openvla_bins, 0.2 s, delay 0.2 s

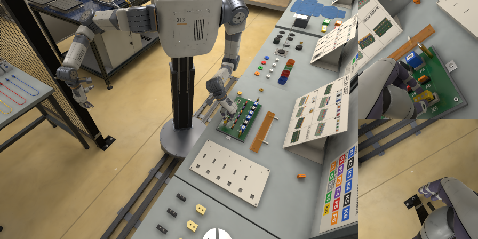R -526 -138 1166, 14 -9 99, -11 99 11, 96, tips 15 -12 123, 21 106 124, 4 106 125, -13 107 122, -28 104 102. L 268 -3 1094, 2 63 77, -86 -38 34, 2, tips 15 -34 124, 16 -58 125, 7 -45 63, -10 -43 56, -22 -42 51. Base. Camera 910, -2 -63 -78

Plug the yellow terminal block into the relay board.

128 128 128 128 128 128 255 128 128 128 128 128 128 128 128 128 128 128 128 128 128 128 128 131 130 128 128 128 0 128 128 128 128 128 128 128 128 128 128 128 128 128 128 128 128 128 128
